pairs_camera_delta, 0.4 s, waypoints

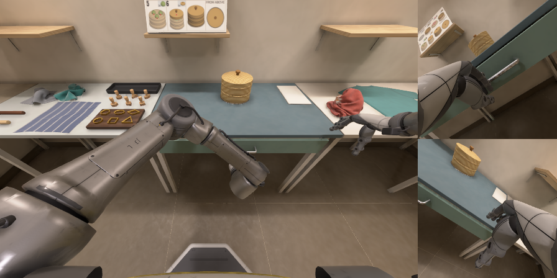R 515 0 532, 0 62 78, 0 -78 62, 104, tips 9 -10 133, 24 109 136, 6 112 135, -12 113 131. L 138 106 728, 0 22 98, 0 98 -22, 10, tips 16 -38 135, 25 -63 135, 7 -63 135, -11 -63 132. Base. Head 0 46. Camera 1303, 0 -69 -72

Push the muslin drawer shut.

R: position x=+0 y=+0 z=+0 thumb thumb_x=+0 thumb_y=+0 thumb_z=+0 index index_x=+0 index_y=+3 index_z=-1 middle middle_x=+0 middle_y=+0 middle_z=+0 ring ring_x=+0 ring_y=+0 ring_z=+0 | L: position x=+0 y=-19 z=+18 rotation rx=+2.6 ry=+0.1 rz=-0.2 grip=+3 thumb thumb_x=+1 thumb_y=+0 thumb_z=+0 index index_x=+0 index_y=+1 index_z=+0 middle middle_x=+0 middle_y=-7 middle_z=+2 | base forward=+0 left=+0 turn_left=+0.0
